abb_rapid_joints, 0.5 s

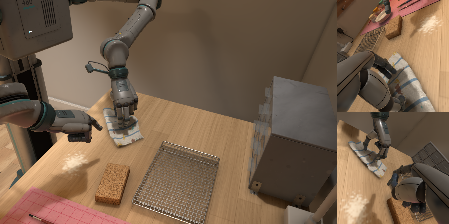R joints 54 75 122 105 -48 -67 -32, 506 -222 103, 5 12 -99, 36 92 13, 0, tips 33 78 95, 29 111 116, 5 29 74, -8 26 68, -19 29 64. L joints 91 40 70 120 -117 -59 80, 465 -14 30, -1 -1 -100, -83 56 0, 49, tips 15 -15 122, 24 -80 123, 6 -78 123, -9 -32 78, -19 -32 71. Torso joints 728. Camera 928 -561 603, -37 71 -60, 85 52 9
T_ROB_R: MoveAbsJ [54.4,74.8,121.8,105.4,-48.3,-67.2,-32.0], vmax, fine, tool0;
T_ROB_R: g_MoveTo 0.0;
T_ROB_R: Set_thumb [33.0,78.5,94.6];
T_ROB_R: Set_index [29.0,110.6,115.8];
T_ROB_R: Set_middle [5.3,29.2,74.5];
T_ROB_R: Set_ring [-8.1,26.0,68.5];
T_ROB_R: Set_little [-19.2,28.7,64.2];
T_ROB_L: MoveAbsJ [91.5,39.6,69.6,119.7,-117.5,-59.1,80.4], vmax, fine, tool0;
T_ROB_L: g_MoveTo 49.3;
T_ROB_L: Set_thumb [15.5,-15.0,121.9];
T_ROB_L: Set_index [23.7,-80.5,122.9];
T_ROB_L: Set_middle [6.4,-78.2,122.8];
T_ROB_L: Set_ring [-8.9,-31.5,78.5];
T_ROB_L: Set_little [-18.7,-31.9,70.7];
Set_torso [728.3];

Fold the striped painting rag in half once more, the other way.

T_ROB_R: Set_thumb [32.5,78.6,95.0];
T_ROB_R: Set_index [28.9,109.8,115.2];
T_ROB_R: Set_middle [5.4,29.1,74.3];
T_ROB_R: Set_ring [-8.6,25.8,68.8];
T_ROB_R: Set_little [-18.4,28.9,64.0];
T_ROB_L: MoveAbsJ [91.2,37.8,69.8,119.3,-117.8,-60.7,83.3], vmax, fine, tool0;
T_ROB_L: g_MoveTo 45.7;
T_ROB_L: Set_thumb [14.6,-17.2,121.9];
T_ROB_L: Set_index [23.6,-77.4,123.0];
T_ROB_L: Set_middle [6.4,-77.2,122.8];
T_ROB_L: Set_ring [-9.2,-31.5,78.1];
T_ROB_L: Set_little [-18.3,-32.1,71.1];
